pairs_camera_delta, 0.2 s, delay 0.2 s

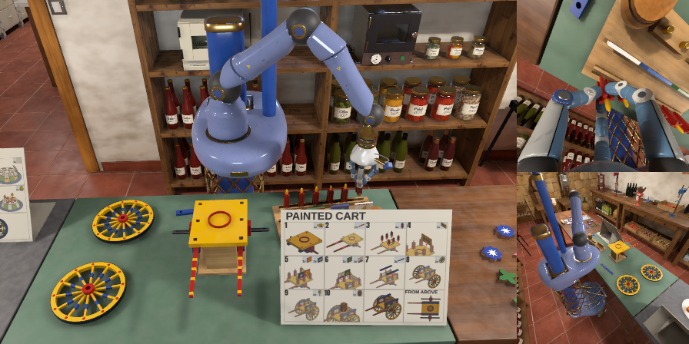R 341 33 1339, 2 80 60, -99 10 -9, 10, tips 0 -10 144, 14 5 146, -14 5 146. Base. Camera 937, -2 -80 -60

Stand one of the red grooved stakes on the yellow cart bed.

position x=+0 y=-7 z=-5 rotation rx=+0.1 ry=-0.1 rz=+0.1 grip=-10 thumb thumb_x=+0 thumb_y=+3 thumb_z=-1 index index_x=-11 index_y=-3 index_z=-5 middle middle_x=+11 middle_y=-2 middle_z=-5 | base forward=+0 left=+0 turn_left=+0.0
